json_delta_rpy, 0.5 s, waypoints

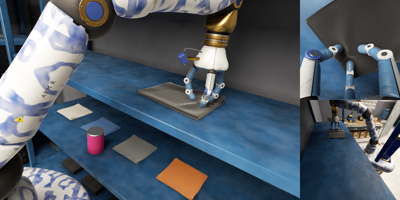R 525 181 1239, -1 0 -100, 27 96 0, 41, tips 0 -28 147, 25 14 146, -24 14 147. Camera 295 -276 1424, 15 91 -39, 99 -13 10

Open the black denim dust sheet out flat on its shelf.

{"arm": {"position": {"x": 0.1, "y": 0.1, "z": -2.3}, "grip": 0.21, "thumb": {"thumb_x": 0.0, "thumb_y": 5.8, "thumb_z": 0.0}, "index": {"index_x": -4.1, "index_y": -1.9, "index_z": 0.0}, "middle": {"middle_x": 5.1, "middle_y": -3.1, "middle_z": -0.1}}}
